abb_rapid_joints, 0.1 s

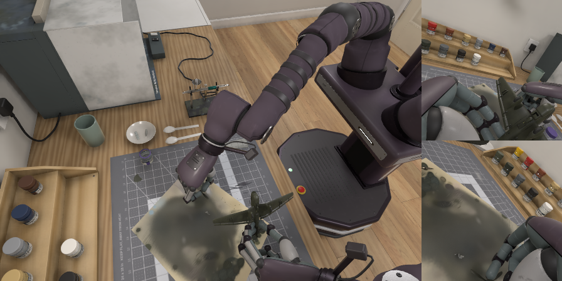R joints -32 76 -6 45 -15 32 6, 770 184 25, 0 3 -100, 85 52 2, 0, tips 17 30 122, 17 49 124, 7 35 69, -9 35 60, -22 33 54. L joints 62 53 63 77 1 44 -12, 677 326 104, 0 -87 -50, -100 0 0, 5, tips 15 -32 141, 21 -52 141, 3 -51 141, -9 -32 70, -22 -32 63. Torso joints 405. Camera 827 453 634, -17 -57 -80, -97 26 2
T_ROB_R: MoveAbsJ [-32.4,75.9,-5.7,44.6,-14.9,32.2,6.4], vmax, fine, tool0;
T_ROB_R: g_MoveTo 0.0;
T_ROB_R: Set_thumb [16.8,30.0,122.2];
T_ROB_R: Set_index [17.2,48.6,123.9];
T_ROB_R: Set_middle [6.9,35.0,69.1];
T_ROB_R: Set_ring [-9.2,34.6,60.3];
T_ROB_R: Set_little [-22.2,33.3,54.4];
T_ROB_L: MoveAbsJ [62.3,52.7,62.5,76.8,1.4,43.7,-11.8], vmax, fine, tool0;
T_ROB_L: g_MoveTo 4.7;
T_ROB_L: Set_thumb [15.4,-31.8,140.9];
T_ROB_L: Set_index [21.4,-52.2,141.0];
T_ROB_L: Set_middle [3.5,-50.7,140.5];
T_ROB_L: Set_ring [-8.7,-32.2,70.2];
T_ROB_L: Set_little [-22.1,-31.7,63.2];
Set_torso [404.8];

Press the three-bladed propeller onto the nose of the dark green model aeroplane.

T_ROB_R: MoveAbsJ [-35.3,67.4,-8.5,52.2,-11.0,31.8,13.6], vmax, fine, tool0;
T_ROB_R: Set_thumb [16.7,34.9,120.4];
T_ROB_R: Set_index [18.1,43.3,121.1];
T_ROB_R: Set_middle [6.9,37.0,68.1];
T_ROB_R: Set_ring [-9.2,35.1,58.9];
T_ROB_R: Set_little [-22.9,33.9,53.7];
T_ROB_L: g_MoveTo 0.0;
T_ROB_L: Set_thumb [15.2,-42.3,138.2];
T_ROB_L: Set_index [20.7,-45.6,138.3];
T_ROB_L: Set_middle [3.8,-46.8,138.5];
T_ROB_L: Set_ring [-8.7,-32.2,70.6];
T_ROB_L: Set_little [-21.9,-31.9,62.8];
